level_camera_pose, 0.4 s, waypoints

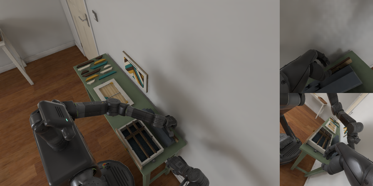R 158 1010 260, -6 99 8, -56 -10 82, 19, tips 15 30 124, 24 64 125, 6 64 126, -10 40 65, -21 39 59. L 190 1080 542, 3 100 1, -83 3 -56, 19, tips 15 -30 125, 24 -64 126, 6 -64 125, -10 -40 66, -22 -39 60. Base. Camera 1185, -2 78 62, 100 2 0
R540752315494599508444490582019t500500500i500500500m500500500r500500500l500500500 L548770385503600501417503444019t500500500i500500500m500500500r500500500l500500500 B500500500

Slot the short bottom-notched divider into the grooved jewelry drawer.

L548777385503600503417504444018l500500499
